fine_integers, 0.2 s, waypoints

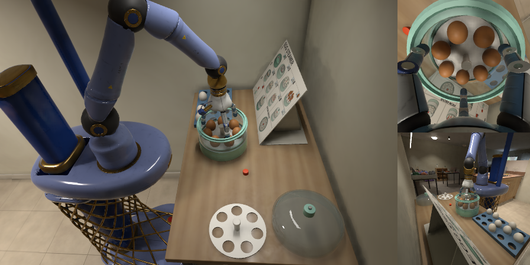R 410 208 126, 1 0 -100, -35 94 0, 137, tips 0 -76 147, 66 39 147, -66 38 147. Base. Camera 518 -544 780, -20 72 -67, 98 15 -13
40966,20812,12604,-5616,30853,22,13709,0,-7646,14709,6606,3862,14741,-6650,3813,14740,0,0,0

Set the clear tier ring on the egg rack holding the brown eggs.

40942,20905,12645,-5618,30855,25,14210,0,-8543,14417,7390,4235,14407,-7735,4598,14225,8,-25,0
